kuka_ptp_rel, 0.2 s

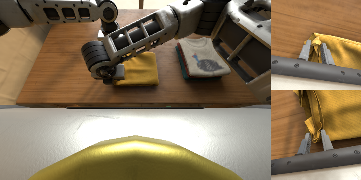R joints 84 -5 -103 106 -114 84 114, 304 99 835, 25 3 -97, 0 -100 -3, 28. L joints 84 29 -99 96 83 -81 -111, 441 98 835, 0 3 -100, 0 -100 -3, 28. Torso joints 376. Base. Head 0 69. Camera 96 0 1223, 36 0 -93, 0 -100 0

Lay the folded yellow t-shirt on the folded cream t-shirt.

R: PTP_REL {A1 -1.47, A2 2.28, A3 0.32, A4 2.26, A5 -4.69, A6 -4.56, A7 1.97}
L: PTP_REL {A1 1.12, A2 -2.32, A3 -2.12, A4 -1.23, A5 -1.13, A6 -4.40, A7 1.35}
